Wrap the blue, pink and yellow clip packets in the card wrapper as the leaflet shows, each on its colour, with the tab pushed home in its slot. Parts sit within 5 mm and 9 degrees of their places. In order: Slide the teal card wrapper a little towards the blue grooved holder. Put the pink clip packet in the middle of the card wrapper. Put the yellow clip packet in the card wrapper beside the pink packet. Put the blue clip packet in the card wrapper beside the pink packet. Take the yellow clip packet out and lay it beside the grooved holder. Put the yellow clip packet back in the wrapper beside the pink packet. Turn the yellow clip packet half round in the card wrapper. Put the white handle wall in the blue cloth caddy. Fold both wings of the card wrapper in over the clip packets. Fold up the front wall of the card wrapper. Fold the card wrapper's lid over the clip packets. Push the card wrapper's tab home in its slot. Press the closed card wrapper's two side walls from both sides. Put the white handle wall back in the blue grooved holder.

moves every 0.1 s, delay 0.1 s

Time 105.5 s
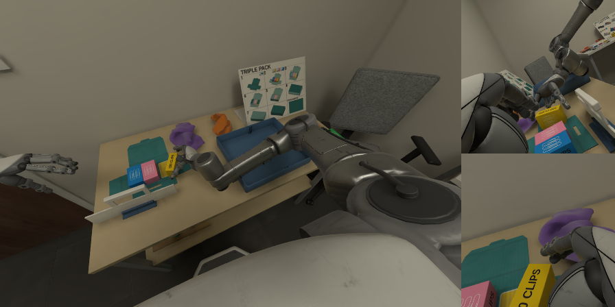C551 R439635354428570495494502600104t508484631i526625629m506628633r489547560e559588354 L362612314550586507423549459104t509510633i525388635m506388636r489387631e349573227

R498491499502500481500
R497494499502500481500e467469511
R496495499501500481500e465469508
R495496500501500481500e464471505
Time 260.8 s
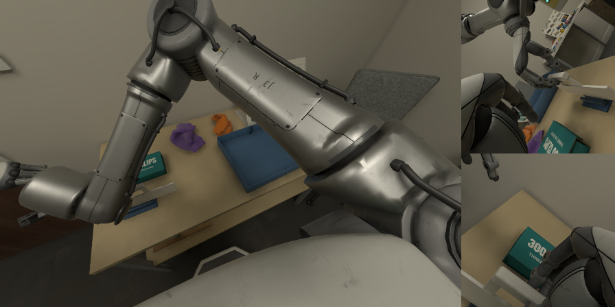C551 R412617310503600500457501590011t516536634i525564635m506564635r489563631e486520331 L358613316540582540409542505050t511494634i516404635m507453580r489456571e348536235

R502505499t497513496
R501505499t497513496
R501505499t497513496r500499500e497503497
R501504499t497513496
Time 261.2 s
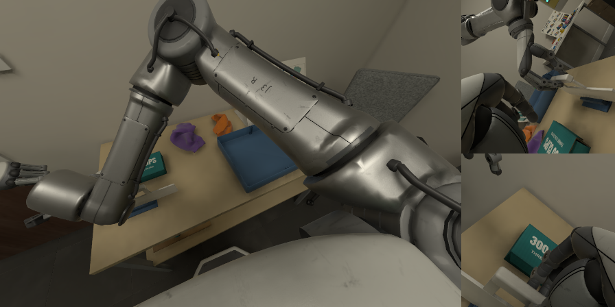C551 R412619310503600500457501590011t516536634i525564635m506564636r489564631e485521331 L357612316540583540409542505050t511494634i516404635m507453580r489456571e348536235

R502503499t497513496
R502503499t497513496
R502504499t497513496r500498499
R501504500t497513496
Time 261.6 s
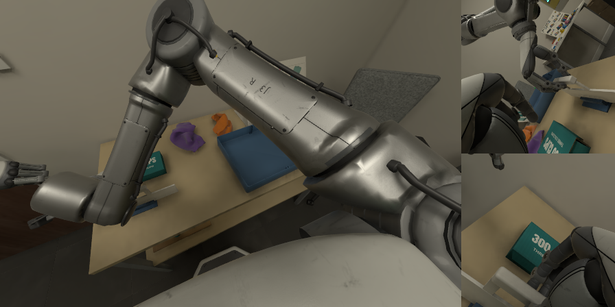C551 R412621309503600500457501590011t516536634i525564635m506564636r489564631e484522330 L357612316540582540409542505050t511494634i516404635m507453580r489456571e348536235

Rt497513496
Rt497513496
R501499499t497513496r500499500
Rt497513496
Rt497513496
Rt497513496r500498499
Rt496513496
Rt496513496
Rt498506498i500497499m500498499r500499500
Rt500501500i500500501m500500501r500500501
Rt500499500i500501500m500501500r500501500
Rr500501500
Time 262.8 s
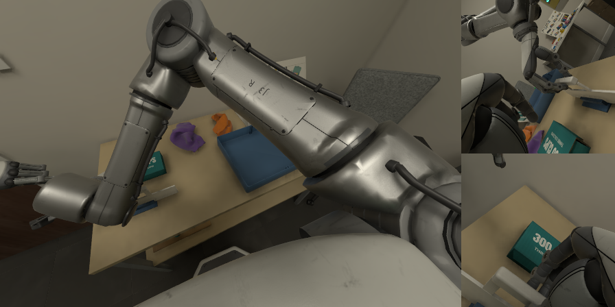C551 R412621310502600500457501590014t516535634i525565636m506565636r488564631e484523331 L357612316540582540409542506050t511494634i516404635m507453580r489456571e348536235

Rt500500499i500501499m500501499r500502500
Rt500499500i500501500m500502500r500502500
R502499500t499495500i500506500m500505500r500505500
Rt499492500i500508500m500509500r500509500
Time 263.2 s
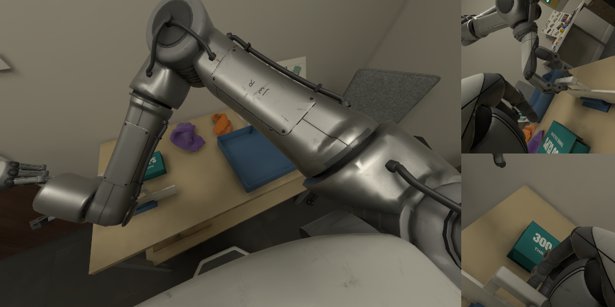C551 R412622310503600500457501590018t516533634i525567635m506567636r488567631e484523331 L357612316540582540409542506050t511494634i516404635m507453580r489456571e348536235

Rt498490500i500511500m500511500r500510500
Rt498490500i500511500m500511500r500511500
Rt498489500i500511500m500511500r500511500
Rt498489500i500511500m500511500r500512500
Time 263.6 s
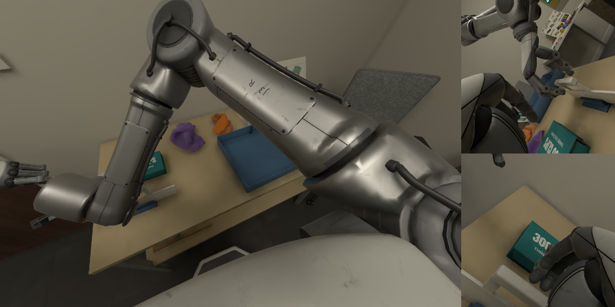C551 R412622310503600500457501590045t514520634i525581635m506581636r488581631e484523331 L357612316540582540409542506050t511494634i516404635m507453580r489456571e348536235

Rt498489500i500510500m500511500r500511500
Rt498489500i500510500m500510500r500511500
Ri500508500m500508500r500508500
hold
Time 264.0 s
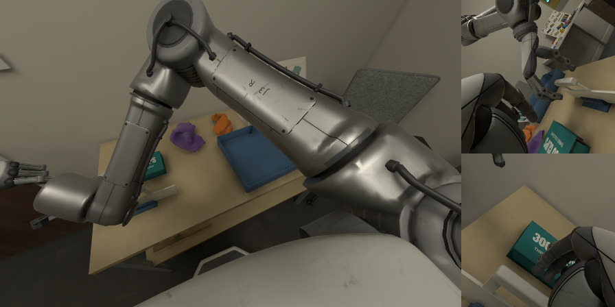C551 R412622310503600500457501590072t511507634i525594635m506595636r488595631e484523331 L357612316540582540409542506050t511494634i516404635m507453580r489456571e348536235

hold
hold
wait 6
R501493499
R501482499
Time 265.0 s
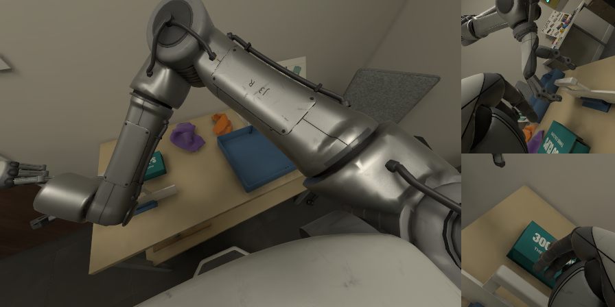C551 R412621310503600500457501590075t511505634i525596635m506596636r488597631e485522331 L358612316540582540409542506050t511494634i516404635m507453580r489456571e348536235

R503472500
R505468501
R511465505e515475504
R521464510e524472508
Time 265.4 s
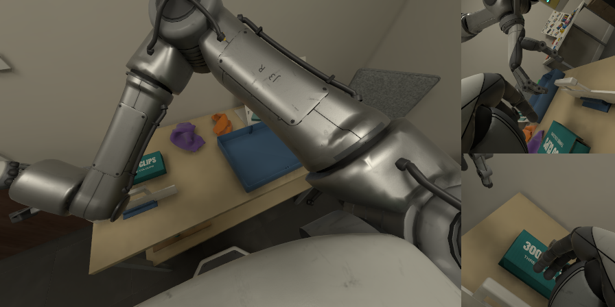C551 R414608311502600500457501590075t511505634i525596635m506596636r488597631e490514332 L358612316540582540409542506050t511494634i516404635m507453580r489456571e348536235

R530467518e533474514
R536474525e539480519
R538480531e543485522
R540489536e545492523
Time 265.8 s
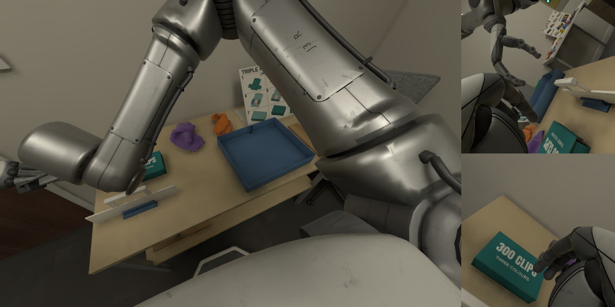C551 R428597321502600500456500590075t511505634i525596635m506596636r488597631e506504339 L357612316540582540409542506050t511494634i516404635m507453580r489456571e348536235

R540495540e547497523
R540497541e549499521
R541497542e551500518
R541496541
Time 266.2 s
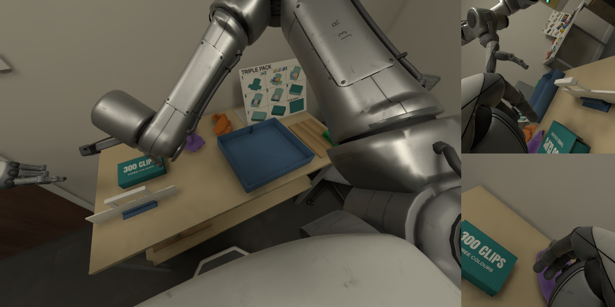C551 R444595338502600500456501590075t511505634i525596635m506596636r488597631e528503348 L357612316540582540409542506050t511494634i516404635m507453580r489456571e348536235

R540496540
R540497540
R540497541e550503504
R540496540e549501500
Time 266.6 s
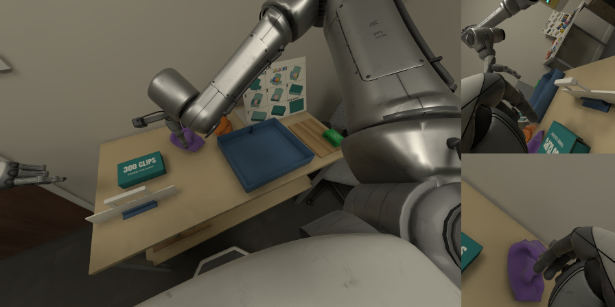C551 R461594355502600500456501590075t511505634i525596635m506596636r488597631e551504352 L357612316540582540409542506050t511494634i516404635m507453580r489456571e348536235

R535496535e542502499
R528497528
R518498518
R508498508
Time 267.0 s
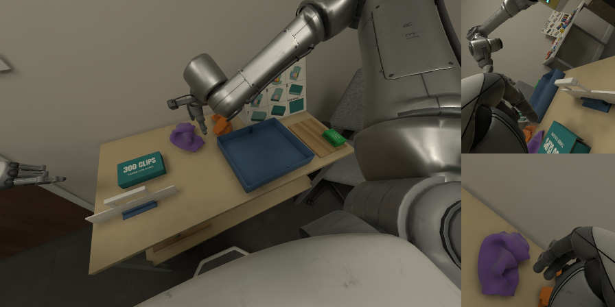C551 R473593368502600500456501590075t511505634i525596635m506596636r488597631e565505351 L357612315540582540409542506050t511494634i516404635m507453580r489456571e347536235

hold
R501499499
hold
hold
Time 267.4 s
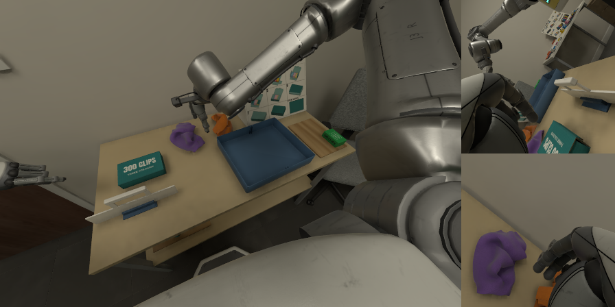C551 R473593368503600500457501590075t511505634i525596635m506596636r488597631e566505351 L357612316540582540409542506050t511494634i516404635m507453580r489456571e348536235

hold
hold
hold
hold
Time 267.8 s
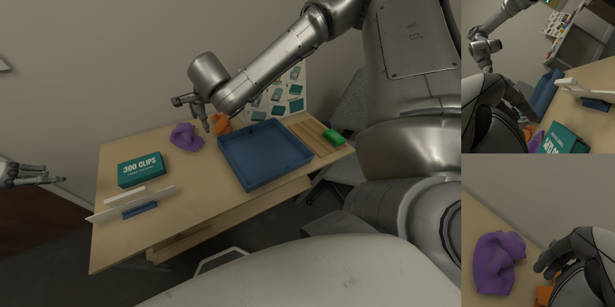C551 R473593368503600500457501590075t511505634i525596635m506596636r488597631e566505351 L357612316540582540409542506050t511494634i516404635m507453580r489456571e348536235

hold
hold
hold
hold
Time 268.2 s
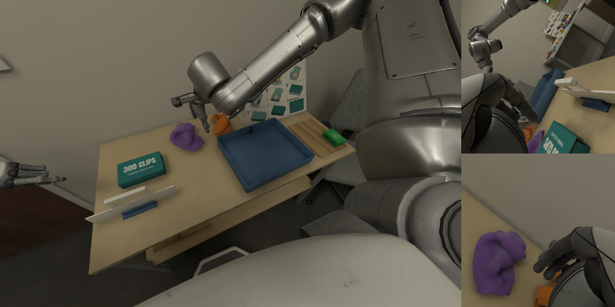C551 R473593368503600500457501590075t511505634i525596635m506596636r488597631e566505351 L357612316540582540409542506050t511494634i516404635m507453580r489456571e348536235

done
